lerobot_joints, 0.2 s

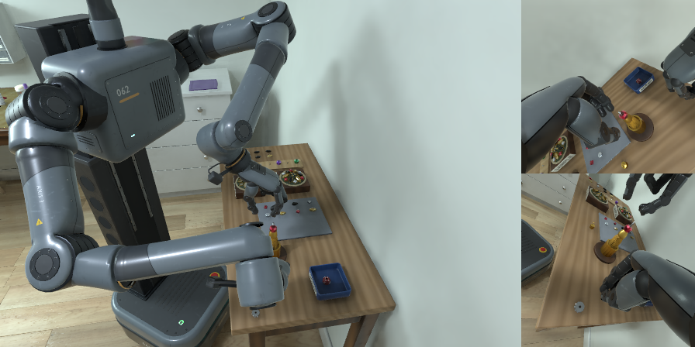R joints 31 37 -26 90 81 -86 -67, 546 -163 818, 0 -1 -100, -16 99 -1, 0, tips 17 43 122, 24 53 124, 6 49 124, -14 43 56. L joints 106 33 -101 105 -110 81 -57, 468 -20 925, 0 0 -100, -90 -44 0, 29, tips 17 -24 124, 26 -69 124, 6 -70 124, -13 -40 66. Torso joints 644. Base. Camera 709 -512 1441, -37 72 -59, 89 45 0
{"right_j1.pos": 30.7, "right_j2.pos": 37.5, "right_j3.pos": -26.3, "right_j4.pos": 90.0, "right_j5.pos": 81.0, "right_j6.pos": -86.5, "right_j7.pos": -66.8, "right_grip.pos": 0, "right_thumb_x.pos": 16.8, "right_thumb_y.pos": 43.1, "right_thumb_z.pos": 122.4, "right_index_x.pos": 24.0, "right_index_y.pos": 52.5, "right_index_z.pos": 124.3, "right_middle_x.pos": 5.6, "right_middle_y.pos": 48.9, "right_middle_z.pos": 123.6, "right_ring_x.pos": -13.5, "right_ring_y.pos": 42.5, "right_ring_z.pos": 56.3, "left_j1.pos": 106.0, "left_j2.pos": 33.1, "left_j3.pos": -100.9, "left_j4.pos": 104.7, "left_j5.pos": -110.0, "left_j6.pos": 80.5, "left_j7.pos": -56.7, "left_grip.pos": 31, "left_thumb_x.pos": 16.6, "left_thumb_y.pos": -23.7, "left_thumb_z.pos": 123.6, "left_index_x.pos": 25.6, "left_index_y.pos": -69.5, "left_index_z.pos": 124.4, "left_middle_x.pos": 5.6, "left_middle_y.pos": -69.9, "left_middle_z.pos": 124.3, "left_ring_x.pos": -13.1, "left_ring_y.pos": -40.0, "left_ring_z.pos": 66.4, "t1.pos": 643.9, "forward.pos": 0.0, "left.pos": 0.0, "turn_left.pos": 0.0}

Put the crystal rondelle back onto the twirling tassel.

{"right_j1.pos": 26.5, "right_j2.pos": 39.8, "right_j3.pos": -23.8, "right_j4.pos": 93.1, "right_j5.pos": 81.0, "right_j6.pos": -84.7, "right_j7.pos": -64.7, "right_grip.pos": 0, "right_thumb_x.pos": 18.9, "right_thumb_y.pos": 55.7, "right_thumb_z.pos": 117.2, "right_index_x.pos": 23.0, "right_index_y.pos": 45.2, "right_index_z.pos": 121.4, "right_middle_x.pos": 5.6, "right_middle_y.pos": 43.5, "right_middle_z.pos": 120.9, "right_ring_x.pos": -13.4, "right_ring_y.pos": 42.6, "right_ring_z.pos": 56.2, "left_j1.pos": 105.2, "left_j2.pos": 31.1, "left_j3.pos": -102.1, "left_j4.pos": 111.0, "left_j5.pos": -112.8, "left_j6.pos": 81.5, "left_j7.pos": -49.9, "left_grip.pos": 31, "left_thumb_x.pos": 16.7, "left_thumb_y.pos": -23.6, "left_thumb_z.pos": 123.6, "left_index_x.pos": 25.6, "left_index_y.pos": -70.3, "left_index_z.pos": 124.4, "left_middle_x.pos": 5.6, "left_middle_y.pos": -69.5, "left_middle_z.pos": 124.3, "left_ring_x.pos": -13.2, "left_ring_y.pos": -39.9, "left_ring_z.pos": 66.5, "t1.pos": 643.9, "forward.pos": 0.0, "left.pos": 0.0, "turn_left.pos": 0.0}
